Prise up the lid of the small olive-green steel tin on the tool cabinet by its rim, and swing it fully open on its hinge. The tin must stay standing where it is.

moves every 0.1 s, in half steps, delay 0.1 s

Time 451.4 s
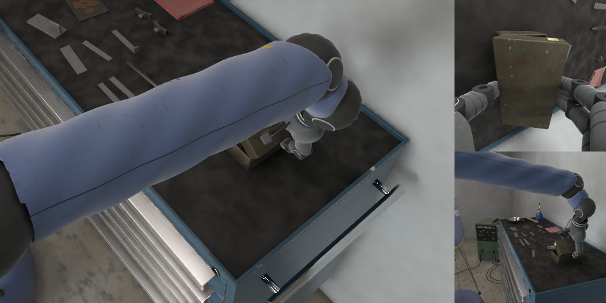C554 R533683401477579558447440561079t500445676i515547678m485546678e449593297

R501496493512500508500
hold
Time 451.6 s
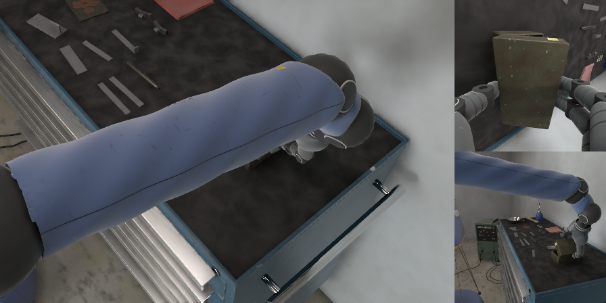C554 R534683401473574562451434557079t500446676i515547678m485546678e449596296

hold
hold
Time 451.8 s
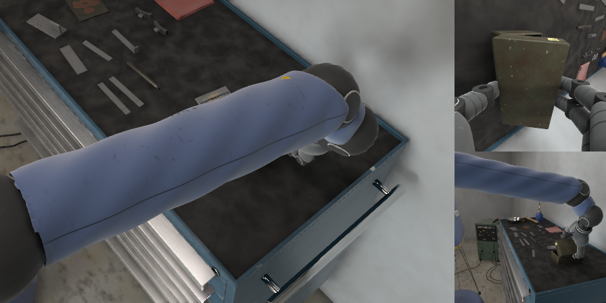C554 R534683400473573563451433556079t500445676i515547678m485546678e449597296

R494496500499500499500t500505500i500495500m500496500
R496496499497500497500t500501500i500500501m500500501
